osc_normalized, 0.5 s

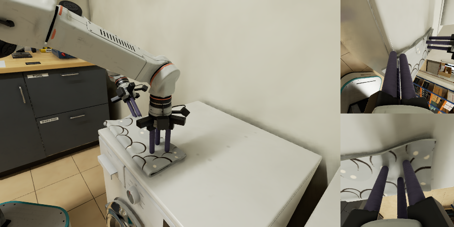R 713 82 29, 0 0 -100, 98 -20 0, 40. L 585 306 23, 55 -56 -63, 44 -45 78, 10. Camera 777 -424 406, -6 90 -44, 99 10 6

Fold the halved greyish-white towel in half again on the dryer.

[0.000, -0.002, 0.000, 0.000, 0.000, 0.000, 0.31, -0.015, 0.012, -0.026, -0.004, 0.005, 0.003, 0.92]
